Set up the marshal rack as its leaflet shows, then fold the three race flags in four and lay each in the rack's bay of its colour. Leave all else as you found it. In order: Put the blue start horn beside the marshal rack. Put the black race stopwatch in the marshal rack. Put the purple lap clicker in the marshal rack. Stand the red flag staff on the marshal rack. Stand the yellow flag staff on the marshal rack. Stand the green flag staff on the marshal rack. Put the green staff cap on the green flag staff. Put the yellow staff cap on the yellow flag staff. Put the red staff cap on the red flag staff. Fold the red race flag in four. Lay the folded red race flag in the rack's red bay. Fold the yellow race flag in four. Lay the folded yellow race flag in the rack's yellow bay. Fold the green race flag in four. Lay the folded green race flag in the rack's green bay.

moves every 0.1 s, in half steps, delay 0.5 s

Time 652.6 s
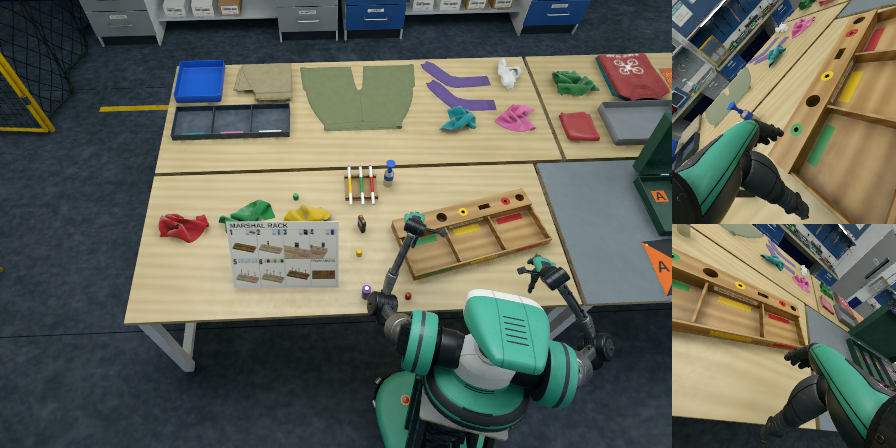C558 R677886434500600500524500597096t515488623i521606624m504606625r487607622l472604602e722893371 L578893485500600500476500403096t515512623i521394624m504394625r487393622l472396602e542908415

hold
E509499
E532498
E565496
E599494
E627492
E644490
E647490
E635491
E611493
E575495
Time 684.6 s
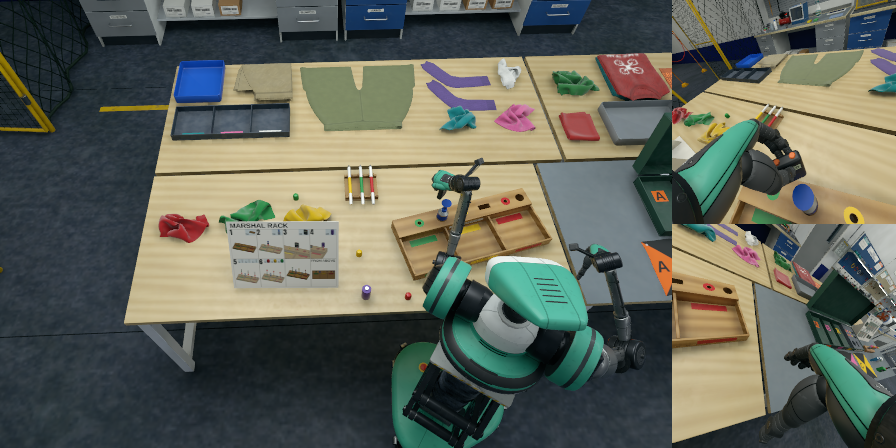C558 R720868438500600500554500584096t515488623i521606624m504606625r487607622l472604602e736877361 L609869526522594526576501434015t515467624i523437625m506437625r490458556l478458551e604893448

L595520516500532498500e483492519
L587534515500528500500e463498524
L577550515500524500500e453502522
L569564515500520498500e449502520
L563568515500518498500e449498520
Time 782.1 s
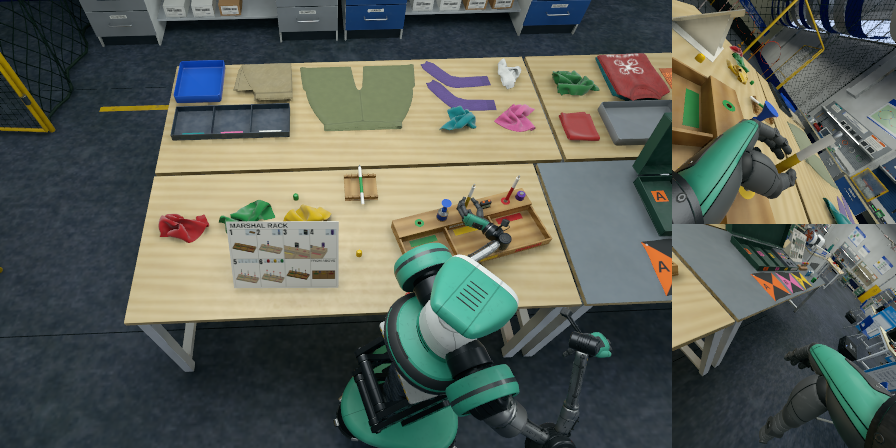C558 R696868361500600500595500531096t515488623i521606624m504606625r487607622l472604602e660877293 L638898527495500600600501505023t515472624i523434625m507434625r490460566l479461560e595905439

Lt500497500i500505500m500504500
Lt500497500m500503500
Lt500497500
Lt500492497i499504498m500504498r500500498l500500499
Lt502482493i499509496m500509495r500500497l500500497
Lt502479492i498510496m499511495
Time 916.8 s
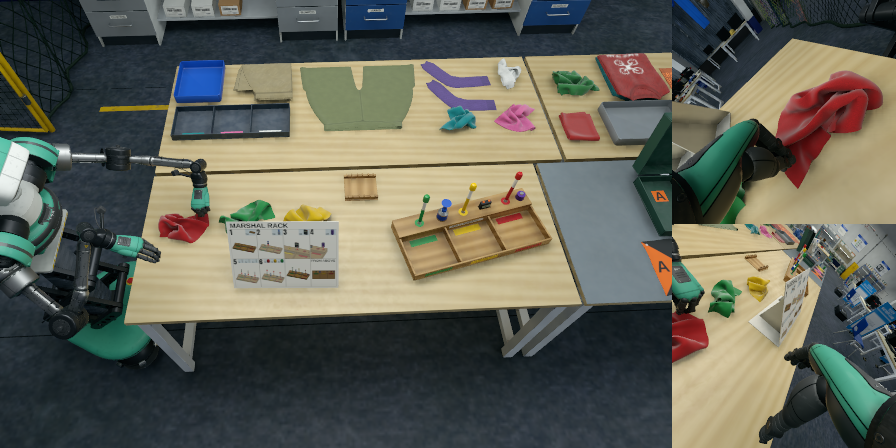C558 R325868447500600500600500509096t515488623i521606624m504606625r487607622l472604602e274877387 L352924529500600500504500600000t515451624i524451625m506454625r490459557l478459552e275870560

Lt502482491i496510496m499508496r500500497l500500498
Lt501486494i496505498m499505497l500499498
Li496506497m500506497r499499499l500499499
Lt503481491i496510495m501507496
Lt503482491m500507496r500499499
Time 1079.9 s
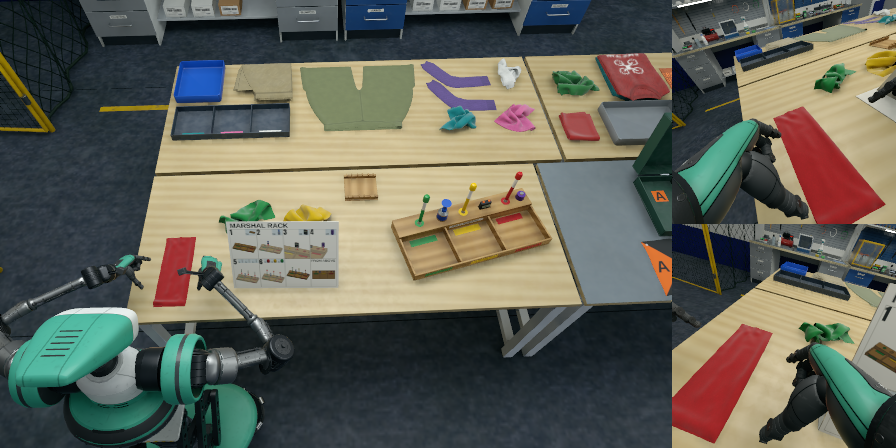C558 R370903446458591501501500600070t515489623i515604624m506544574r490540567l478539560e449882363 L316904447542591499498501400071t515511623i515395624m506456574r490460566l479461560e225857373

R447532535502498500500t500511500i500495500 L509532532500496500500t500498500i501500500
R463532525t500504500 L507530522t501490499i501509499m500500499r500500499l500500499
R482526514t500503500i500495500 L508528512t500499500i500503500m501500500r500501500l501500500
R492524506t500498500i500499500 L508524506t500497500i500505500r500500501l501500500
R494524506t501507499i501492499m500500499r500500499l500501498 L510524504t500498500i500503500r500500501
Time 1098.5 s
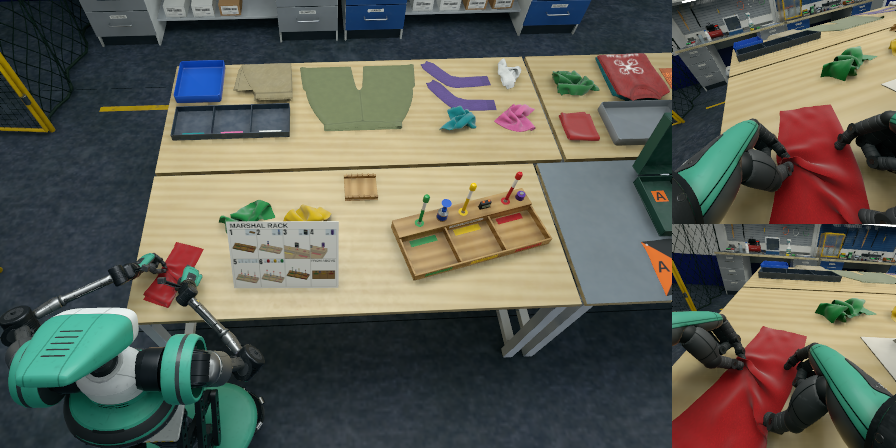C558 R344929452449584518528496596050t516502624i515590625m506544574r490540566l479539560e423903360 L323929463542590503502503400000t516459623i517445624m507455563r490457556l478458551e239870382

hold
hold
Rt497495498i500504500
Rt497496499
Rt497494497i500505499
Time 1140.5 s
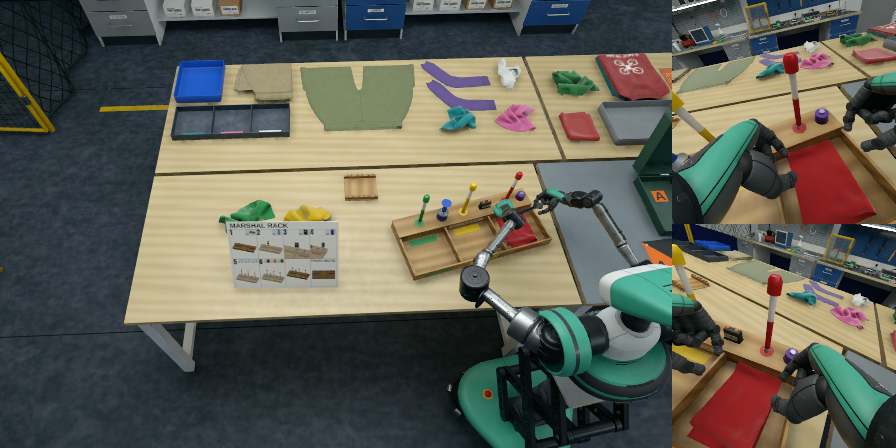C558 R710900519459591489472499596014t515526624i515567625m507544574r490540566l479539560e780884434 L678899510541590512528500404014t515473624i515433626m506457574r490459566l479461559e614854411

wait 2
R497492483 L491486486t500501500
R495482466t500499500i500501500 L480472467500502498500i500499500
R493474447 L468458448501504494500
R491470437 L460452436501506494500t500501500i500498500
R490470432t500499500i500501500 L455448433501506494500t500501500
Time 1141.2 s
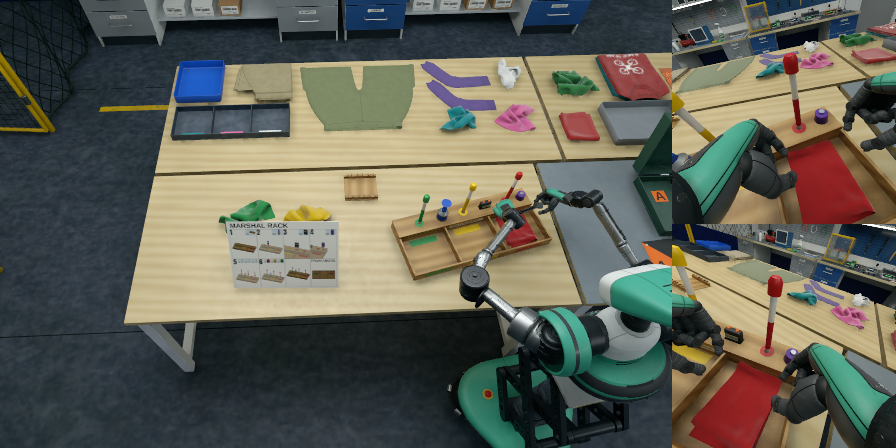C558 R710900519459591488472500596014t515526624i515567625m507544574r490540566l479539560e780884434 L678899510541590512528500404014t515473624i515433626m506457574r490459566l479461559e614854411

R490470432t500499500 L455446433501508494500t500502500e444472435
R490470432498498500500e521508486 L455448433500508492500t500501500
R492470433 L455448433500508492500
R496472440500496500500 L456440438502506488500
R501478447502496500500 L454432445507504485500
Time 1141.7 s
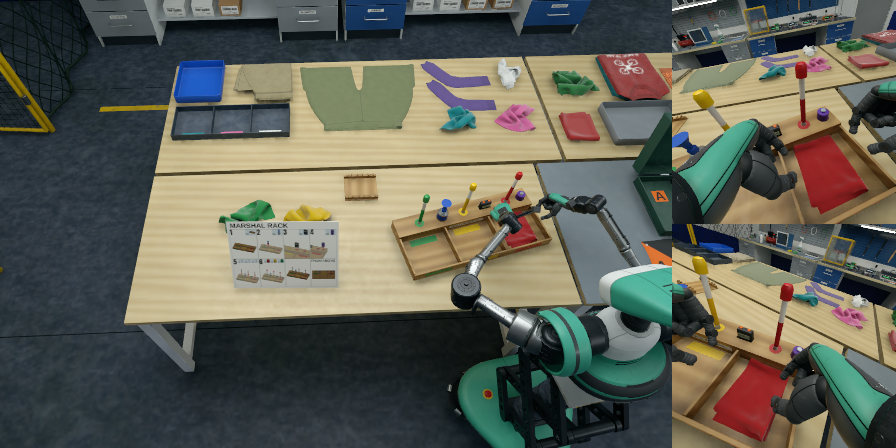C558 R708895509459591489472499596015t515526624i515568625m507544574r490540566l479539560e783887431 L671891499544589512526500403015t515474624i515432626m506457574r490459566l479461559e605851404

R506480454503496503500 L455424454508504481500
R509482457 L455424460508506481500
R511482459504496501500 L457424462508506481500
R510484461504496501500 L457424462510504480500
R509484459504496501500 L457424460510504480500
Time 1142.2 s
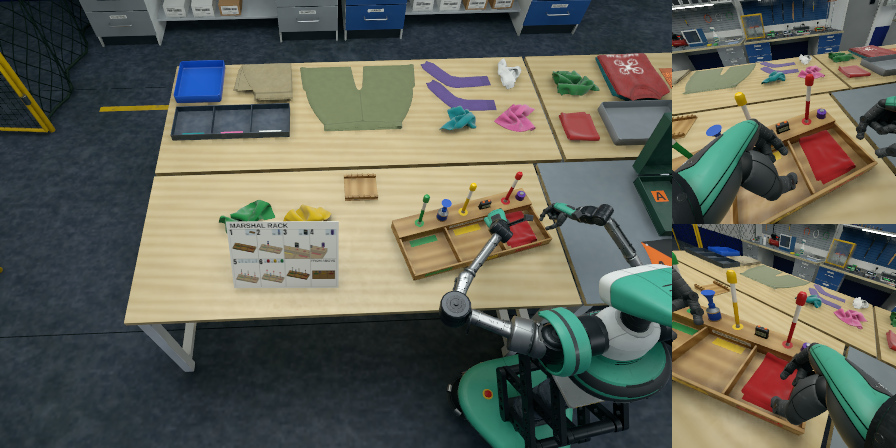C558 R706888493459591489471499596016t515525624i515569625m507544574r490540566l479539560e787889427 L660877483551585512521501402017t515475624i515431626m506457574r490459566l479461559e592845386

R509484459 L457424460510504482500
R507484465504498501500 L460432465508504483500
R508486471 L465444470507504485500
R507488477502498502500 L472456478505502487500
R504490480 L479466481504502491500
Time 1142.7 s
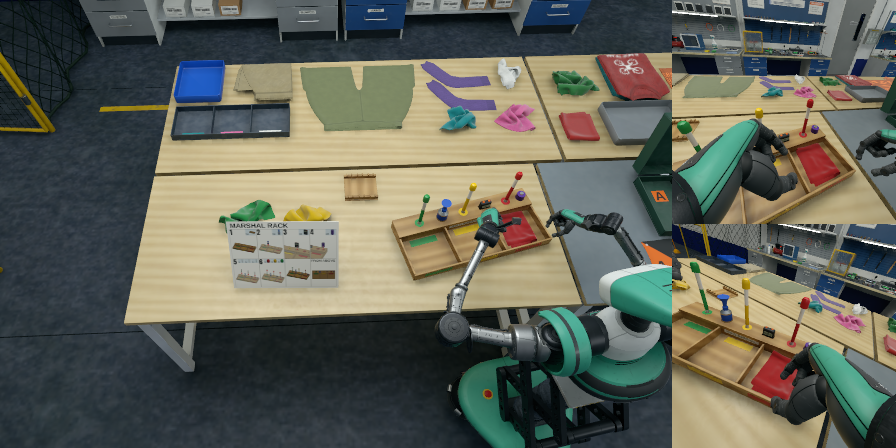C558 R708883482458590491469495595016t515525624i515569625m507544574r490540566l479539560e792891423 L650857473565574517518506402017t515475624i515431626m506457574r490459566l479461559e586841367

R502496488500498500500 L490480490
hold
L500498500
hold
hold
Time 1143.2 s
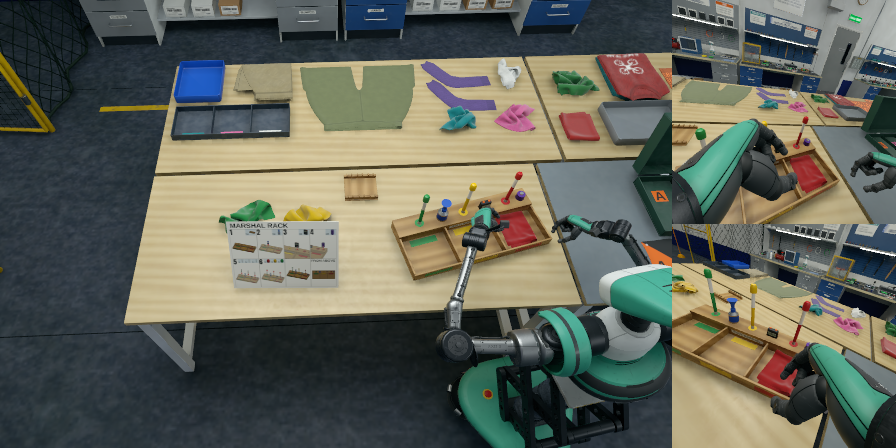C558 R710880474457590493467492594016t515525624i515569625m507544574r490540566l479539560e796892420 L641842465574564520517511402017t515475624i515431626m506457574r490459566l479461559e586837354

B500503499
B500511498
B500522495
B501534492
B501544490
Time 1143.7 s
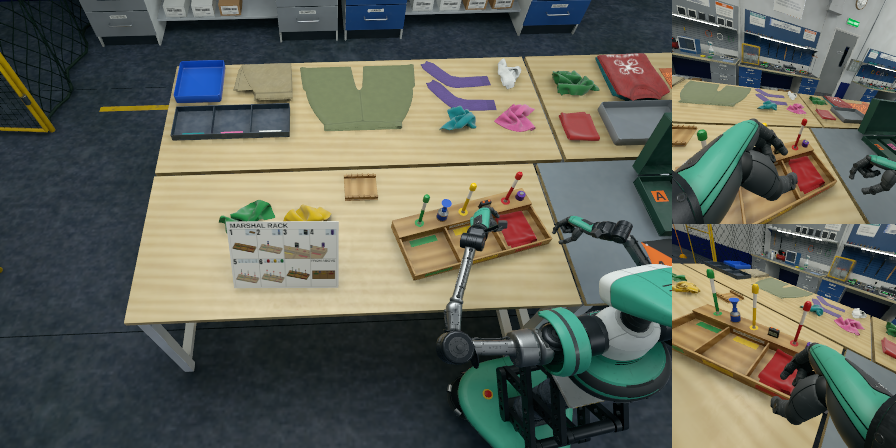C558 R710879473458590493467492594016t515525624i515569625m507544574r490540566l479539560e796892419 L640840464575563519516511402017t515475624i515431626m506457574r490459566l479461559e586837352

B501551489
B501553488
B501554488
B501552488
B501546489
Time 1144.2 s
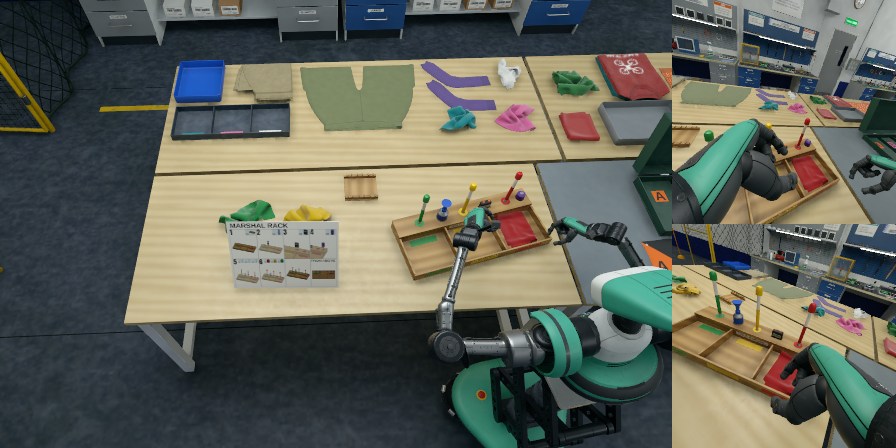C558 R703879471457590493468492595016t515525624i515569625m507544574r490540566l479539560e789892417 L633840464575564518515511402017t515475624i515431626m506457574r490459566l479461559e578837353

B501538491
B500527494
B500515497
B500506499
B501507500
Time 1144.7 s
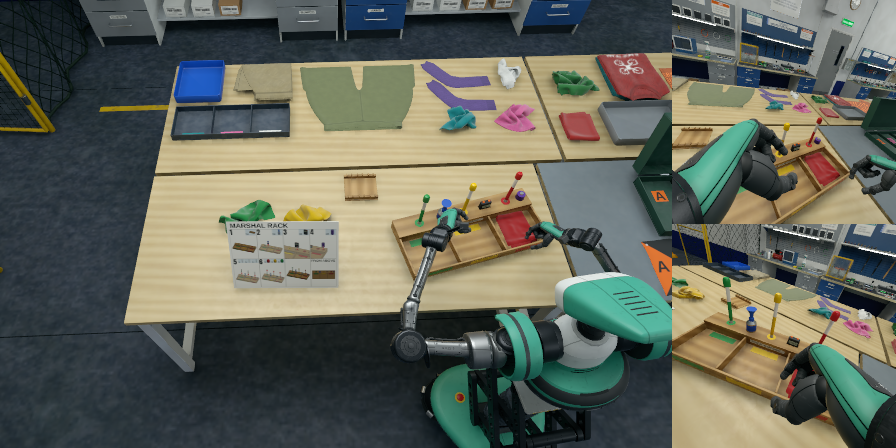C558 R681879467457590495472492596016t515525624i515569625m507544574r490540566l479539560e766892409 L610840462576563515511511401017t515475624i515431626m506457574r490459566l479461559e552837353

B502513499
B503520499
B504527499
B505534499
B506540499
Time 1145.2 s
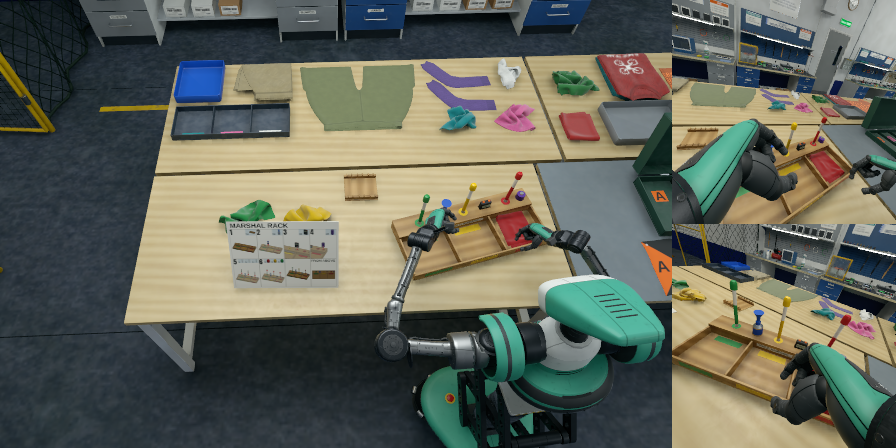C558 R673879466457590496474492596016t515525624i515569625m507544574r490540566l479539560e755892406 L602840462576563514509511401017t515475624i515431626m506457574r490459566l479461559e540837354

B507545498
B508550498
B509555498
B509559498
B509563497
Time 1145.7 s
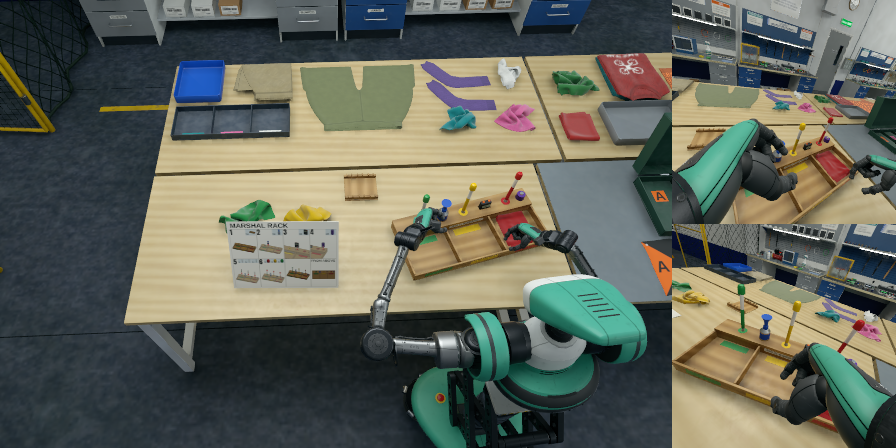C558 R660879466457590496474492596016t515525624i515569625m507544574r490540566l479539560e744892405 L590840462576563514509511401017t515475624i515431626m506457574r490459566l479461559e529837355

B510566497
B510568497
B511570497
B511571497
B511571497
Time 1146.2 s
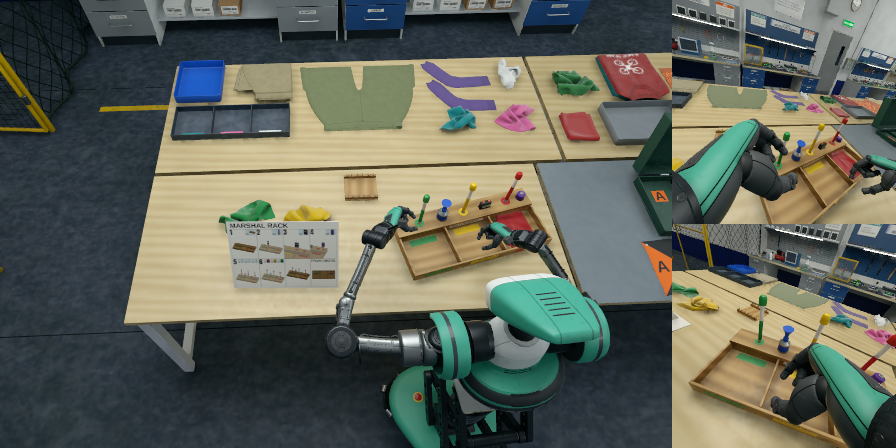C558 R634879467457590496475492596016t515525624i515569625m507544574r490540566l479539560e718892406 L563840464576563513508511401017t515475624i515431626m506457574r490459566l479461559e502837356

B510570497
B510568498
B510566498
B509564498
B509561497
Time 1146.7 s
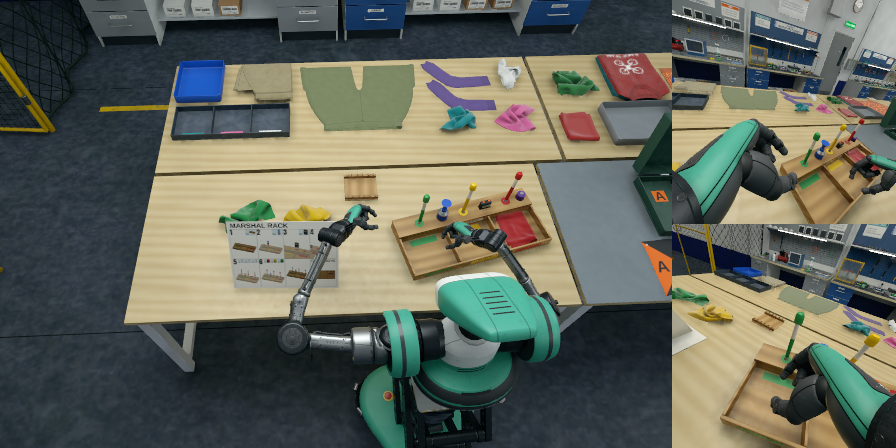C558 R599879468457590497476492597016t515525624i515569625m507544574r490540566l479539560e684892406 L529840465576563512507511401017t515475624i515431626m506457574r490459566l479461559e468837359

B509556497
B508551498
B507546498
B506541498
B505535499
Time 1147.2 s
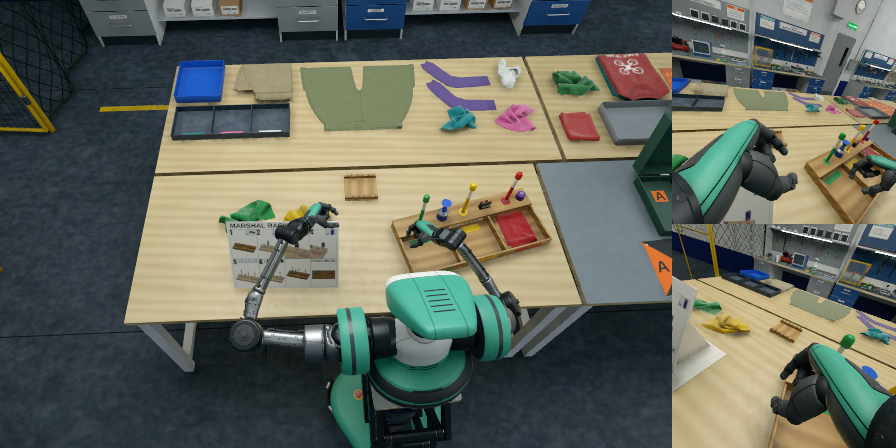C558 R566879469457590497477492597016t515525624i515569625m507544574r490540566l479539560e649892406 L496840467577563512506511401017t515475624i515431626m506457574r490459566l479461559e433837361

B504529499
B503522499
B502515499
B501508500
hold
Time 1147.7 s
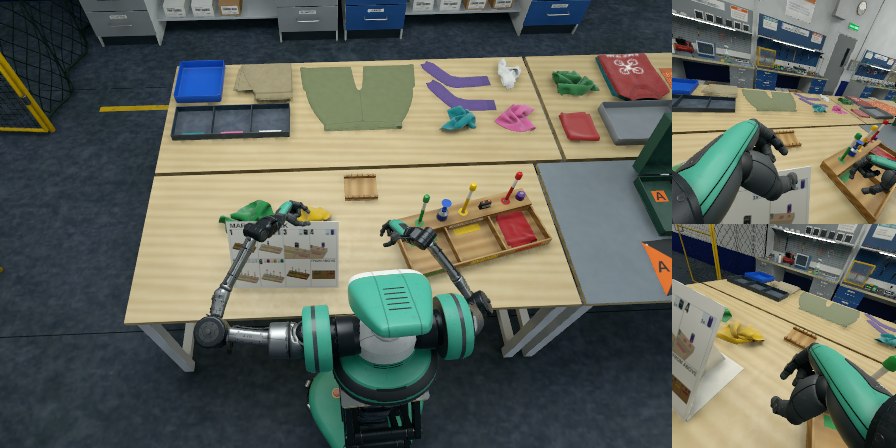C558 R543879470457590497477492597016t515525624i515569625m507544574r490540566l479539560e624892407 L472840469577563511505511401017t515475624i515431626m506457574r490459566l479461559e408837364

hold
hold
hold
hold
R494510520502500500500t501499500i500501500
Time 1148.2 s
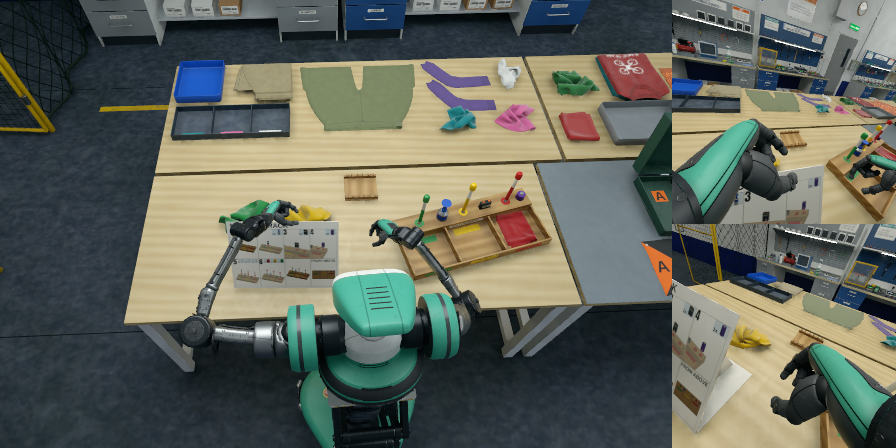C558 R534879470457590497478492597016t515525624i515569625m507544574r490540566l479539560e614892407 L463840469577563511505511401017t515475624i515431626m506457574r490459566l479461559e397837364

R490522541504502502500t501498500i500503500
R486534563504502504500t500498500
R485540577506502505500t500497500i500503500
R484544585506504505500
R486544585508504505500t500497500i500502500
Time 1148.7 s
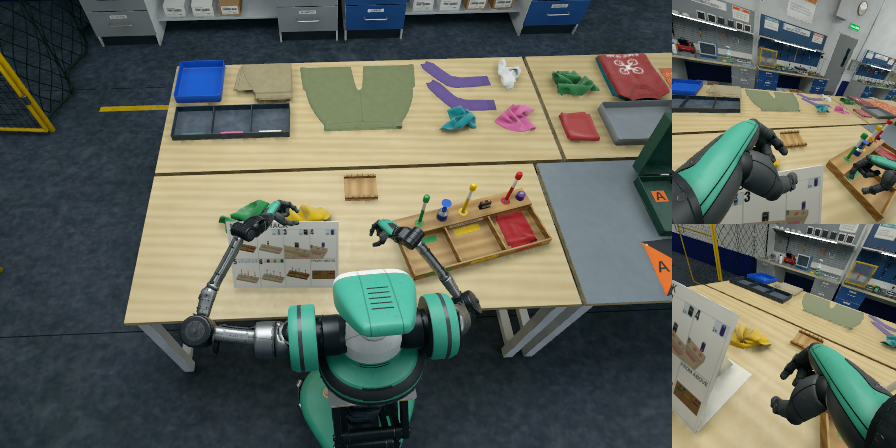C558 R534879470457590497478492597016t515525624i515569625m507544574r490540566l479539560e614892407 L464840469577563511505511401017t515475624i515431626m506457574r490459566l479461559e397837364

R484544583507504507500
R484546583507504507500t500498500i500502500
R482546583508504505500
R476546580508504505500t500499500
R459540570510504505500
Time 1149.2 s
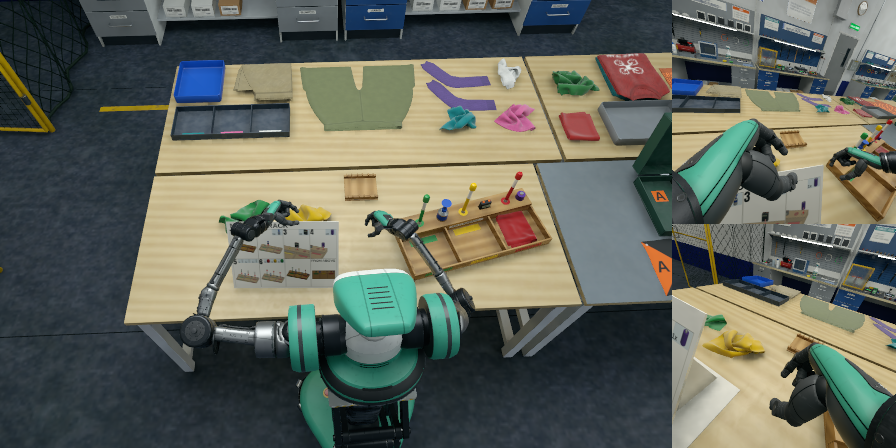C558 R531889488454589501480488597021t515522624i515572625m507544574r490540566l479539560e609893410 L464840469577563511505511401017t515475624i515431626m506457574r490459566l479461559e397837364

R442540559509504507500t500499500
R433538554509504507500
R429538553510502505500i500501500e445484529
R429540553510502505500e454468540
R431542552508502505500e448466537
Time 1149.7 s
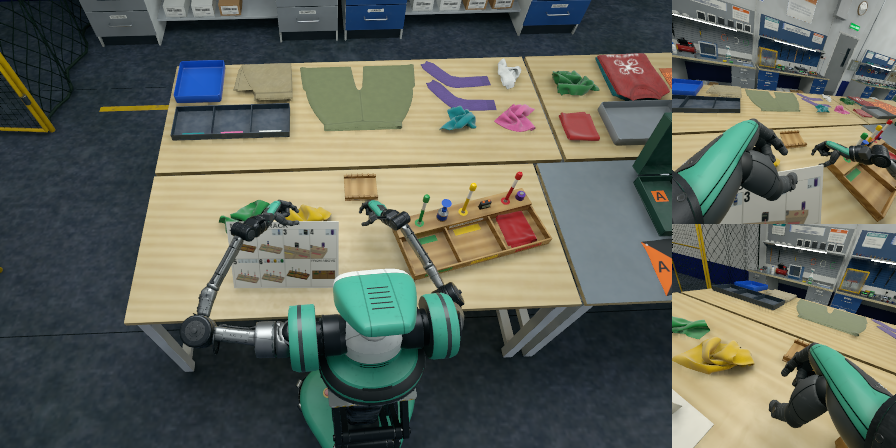C558 R526900509450586507482482597025t515519624i515574625m507544574r490540566l479539560e600892415 L464840469577563511505511401017t515475624i515431626m506457574r490459566l479461559e397837364

R438538542506502505500e439470528
R443534531e438476520
R454526522
R464522517
R472516515
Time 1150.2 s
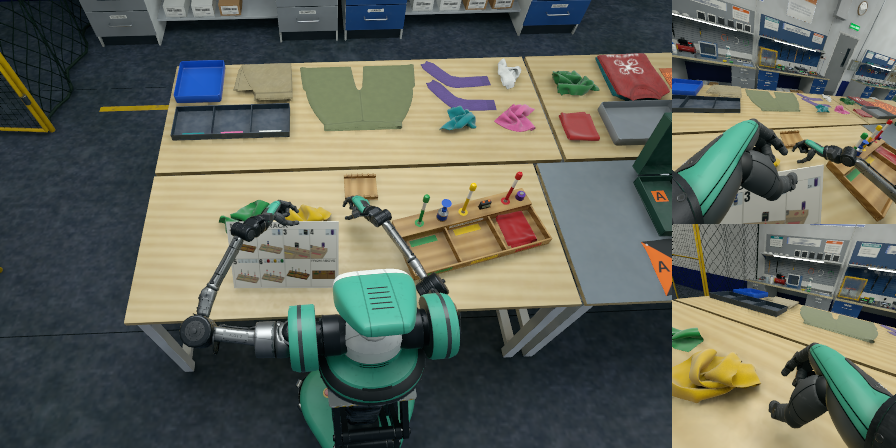C558 R508911523446583513485475596026t515519624i515575625m507544574r490540566l479539560e586889423 L464840469577563511505511401017t515475624i515431626m506457574r490459566l479461559e397837364

R479514512
R487506507
hold
hold
R500500498
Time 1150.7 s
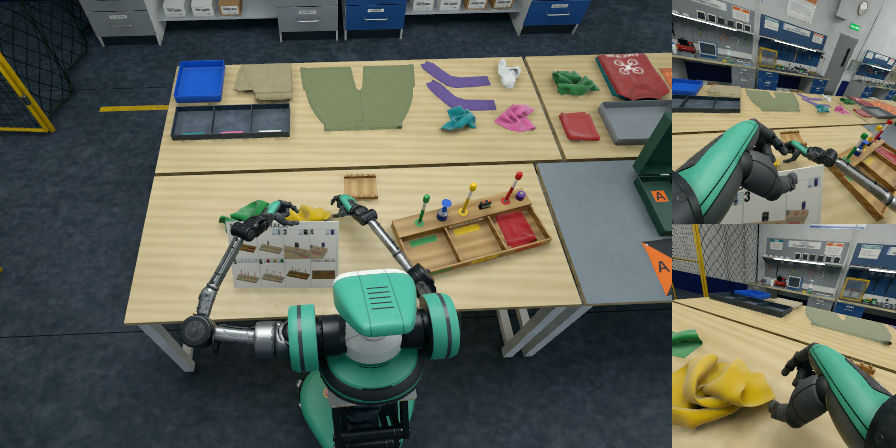C558 R496918530445582515485473595026t515519624i515575625m507544574r490540566l479539560e573882428 L464840469577563511505511401017t515475624i515431626m506457574r490459566l479461559e397837364

hold
R502506500
R504518500
R504530500
R502534498e496492504
R496526500t500502500i500498500e493486507
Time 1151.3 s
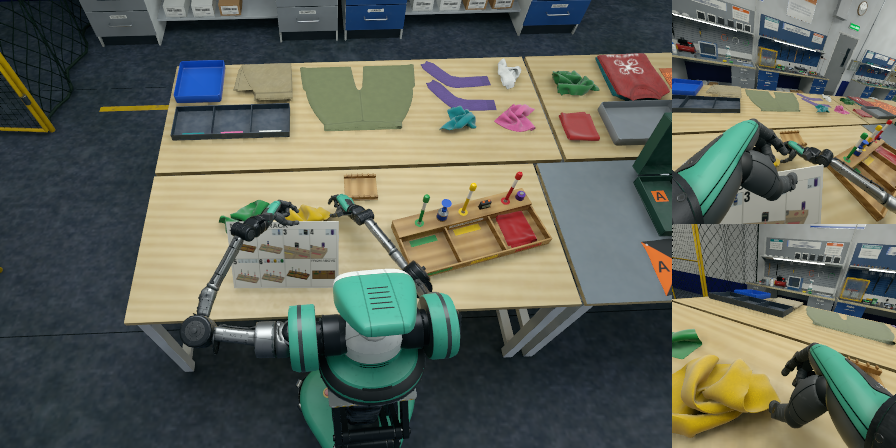C558 R494919531445582515486473595026t515519624i515575625m507544574r490540566l479539560e568879429 L464840469577563511505511401017t515475624i515431626m506457574r490459566l479461559e397837364

R488512503t500507499i500493499m500500498r500500498l500500498e485480511
R483504504t500505500i500495500m499500500r500500501l500499500e479480508
R489502505i500496500r500500501e483484506
R498506502t500506501i500496501e491490505
R498506500t500503500m500500501e496492504
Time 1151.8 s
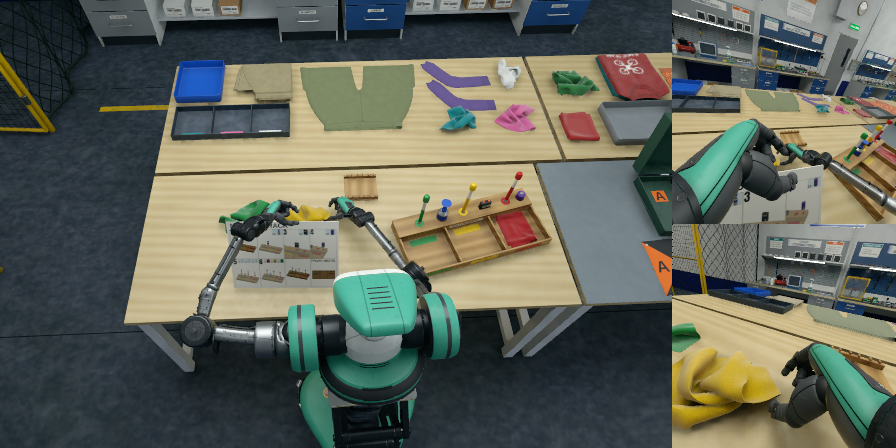C558 R494925531445582515485473595026t515519624i515575625m507544574r490540566l479539560e567879430 L464840469577563511505511401017t515475624i515431626m506457574r490459566l479461559e397837364

R500504500t500507500i500491500e498492504
R500504500i500493500
Rt499505500i500493499
Rt499503500i500495500
Rt499503500
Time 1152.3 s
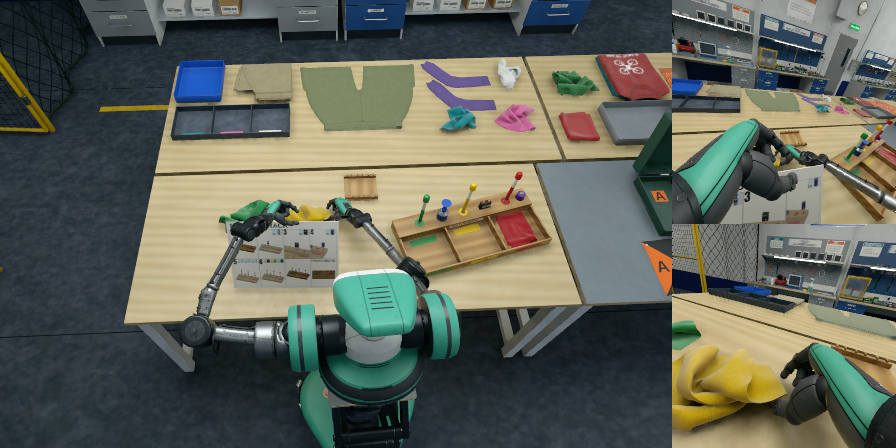C558 R492927532445582515486473595017t515525624i515570625m506544574r490540566l478539560e564875431 L464840469577563511505511401017t515475624i515431626m506457574r490459566l479461559e397837364

Rt499503500i500495500
Rt500504500i501494500
R502490498t500504500i501494499
R509470495t500504500i501494499
R515448491t500504500i501494499
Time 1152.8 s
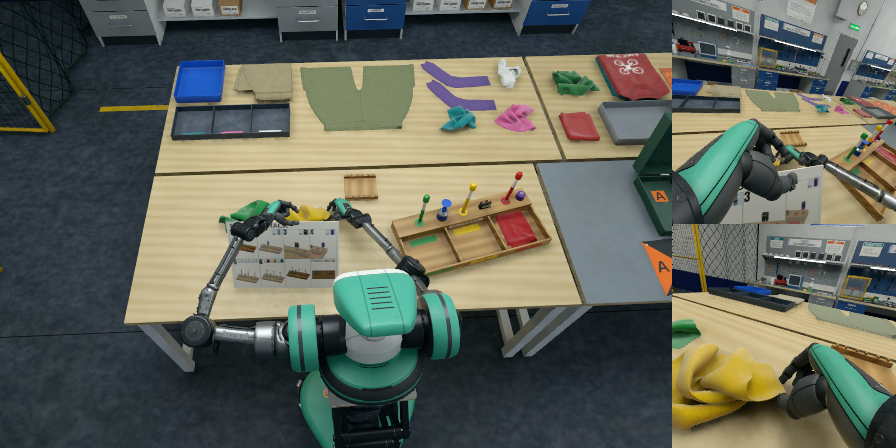C558 R492928532445582515486473595004t516533624i516560625m506544574r490540566l478538560e564874432 L464840469577563511505511401017t515475624i515431626m506457574r490459566l479461559e397837364

R519434488t500504500
R515444489t500506500
R507468495500500500500t500505499e526498502
Rt501520493i503482493m500500498r500500498l501501499
Rt504533484i506469483m500500497r500500497l501500497
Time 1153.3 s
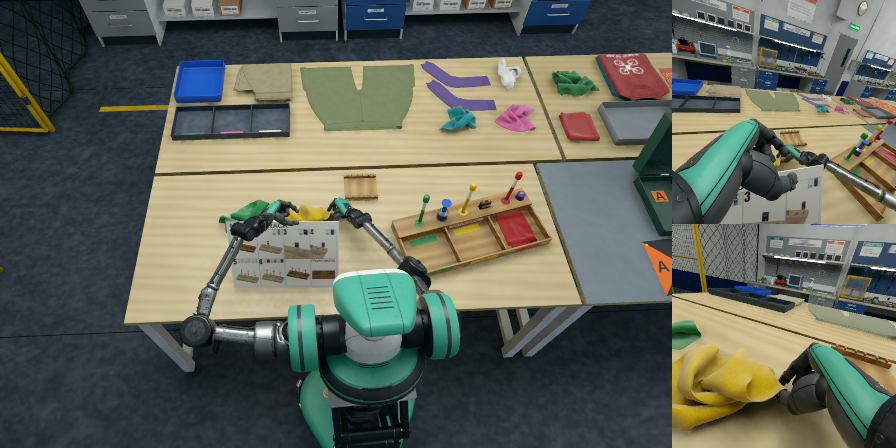C558 R492926532445582515486473595000t515537624i517553626m506544574r490540566l478538560e567875432 L464840469577563511505511401017t515475624i515431626m506457574r490459566l479461559e397837364

Rt505541478i508462476m500500497
Rm500500497r500500497l501500497
Rm500500497r500500497l501501497
Rm500500497
Rm500500497r500500497l500500498
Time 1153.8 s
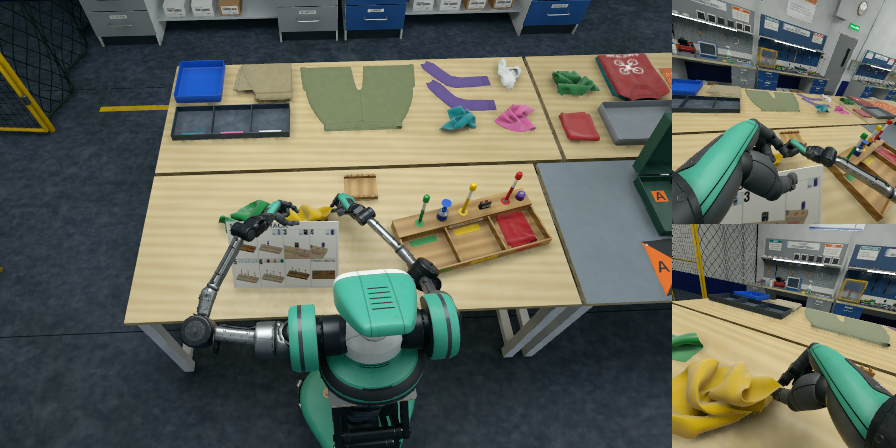C558 R495915530445582515486473595000t515537626i517551626m506544574r490540566l479539559e576877432 L464840469577563511505511401017t515475624i515431626m506457574r490459566l479461559e397837364

Rm500500497l500500498
Rm500500497r500501497l500500498
Rm500500497l500501498
Rm500500497r500501498
Rm500501498r500501498l500501499
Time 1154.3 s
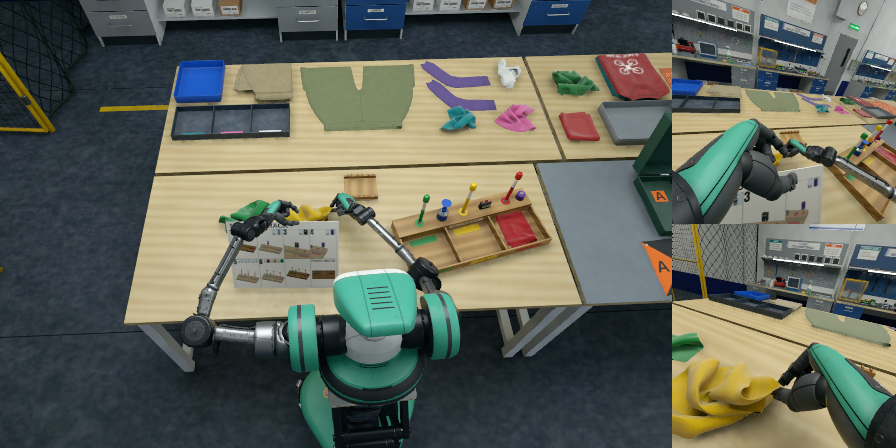C558 R495915530445582515486473595000t515538625i517551626m506544568r490540561l479540554e576877432 L464840469577563511505511401017t515475624i515431626m506457574r490459566l479461559e397837364

Rl500501499
Rm500501499r500501499
Rr500502499l500501499
hold
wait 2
Rr499500500
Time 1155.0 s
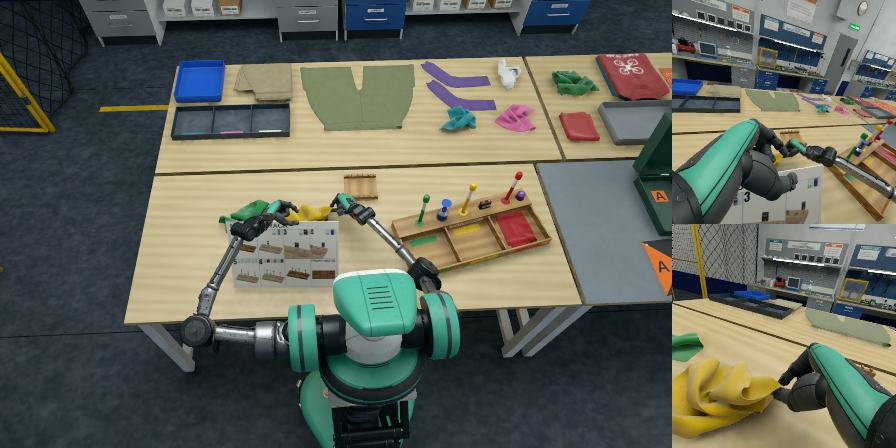C558 R495915530445582515486473595000t515538625i517551626m506545563r490542556l478542551e576877432 L464840469577563511505511401017t515475624i515431626m506457574r490459566l479461559e397837364

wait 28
R504478498
R506454497502502500500
R510428497
R513416495502502502500
R515404495504502502500
R515404493
R517404494504502500500
R521406490504504500500e529478511
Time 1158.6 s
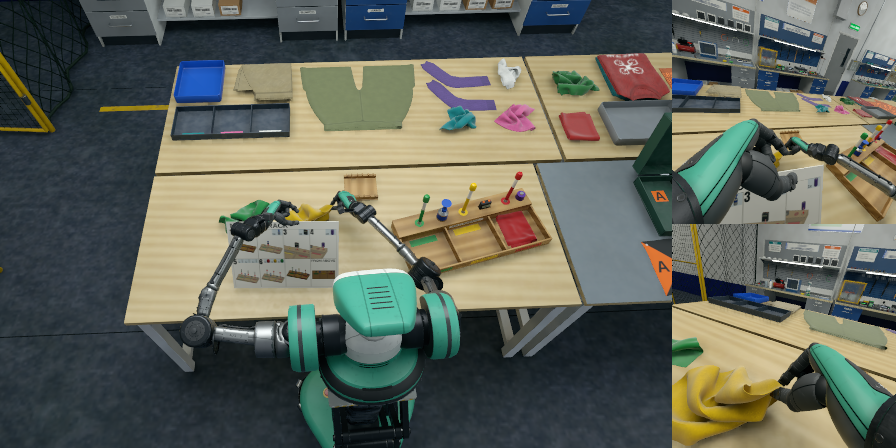C558 R496910530445582516487472595000t515538625i517551626m506545563r490543556l478542550e578877432 L464840469577563511505511401017t515475624i515431626m506457574r490459566l479461559e397837364

R525406488504506500500e531478509
R525406486504504502500e527478509
R525406486504504502500e523476508
R529408489504504500500
R533410487504506500500
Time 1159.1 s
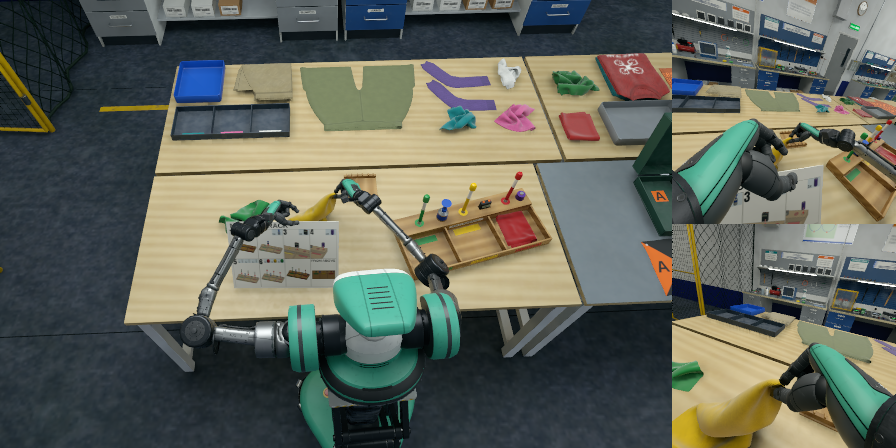C558 R500886528445581520489469594000t515538625i517551626m506545563r490543556l478542550e584874434 L464840469577563511505511401017t515475624i515431626m506457574r490459566l479461559e397837364

R538414482504506502500
R541416474504506502500
R545418468506506501500
R548420464506506501500
R548422464504508500500
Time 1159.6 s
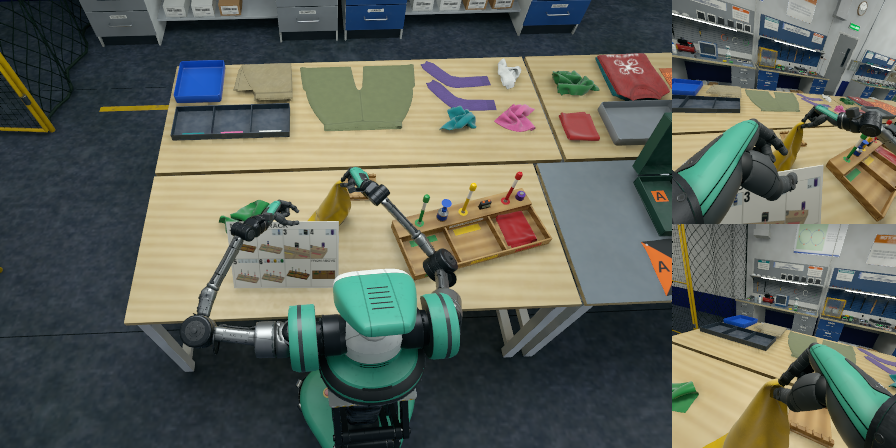C558 R507862525445580526494465594000t515538625i517551626m506545563r490543556l478542550e591868436 L464840469577563511505511401017t515475624i515431626m506457574r490459566l479461559e397837364

R546424462504508500500
R542432456504506500500e535478495
R538454439502506500500e539488490
R536476423500508500500e542500484
R533492411500508500500
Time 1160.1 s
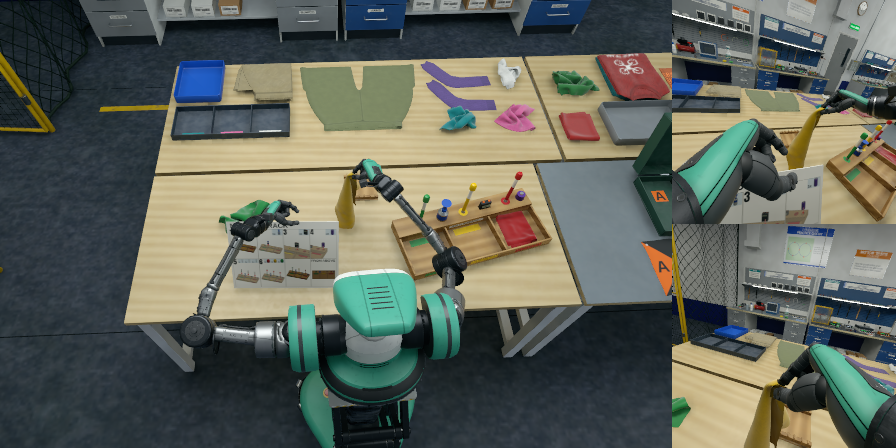C558 R518842518446577533500461592000t515538625i517551626m506545563r490543556l478542550e599864436 L464840469577563511505511401017t515475624i515431626m506457574r490459566l479461559e397837364

R531494411500506500500
R526496420498506500500
R523498432
R517498445498504500500
R512498459
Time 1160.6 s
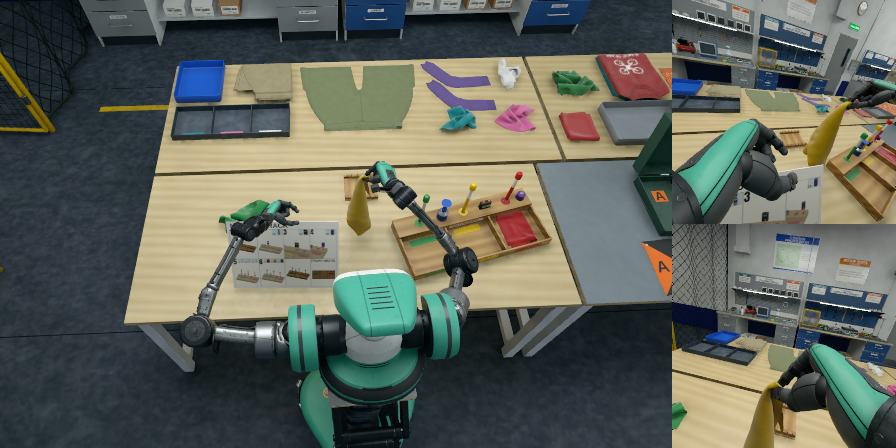C558 R528829504448576538507459591000t515538625i517551626m506545563r490543556l478542550e608860434 L464840469577563511505511401017t515475624i515431626m506457574r490459566l479461559e397837364

R506498476
R501500492498500498500
hold
hold
hold
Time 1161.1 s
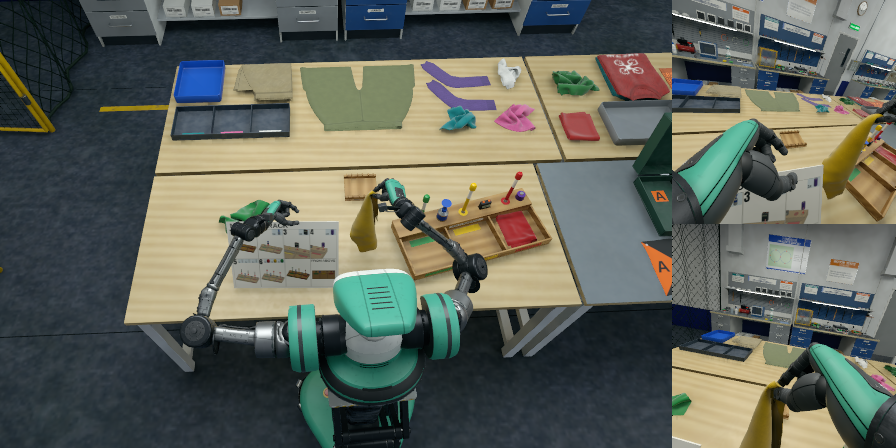C558 R534828486449576541511459590000t515538625i517551626m506545563r490543556l478542550e615862430 L464840469577563511505511401017t515475624i515431626m506457574r490459566l479461559e397837364

hold
hold
hold
hold
hold
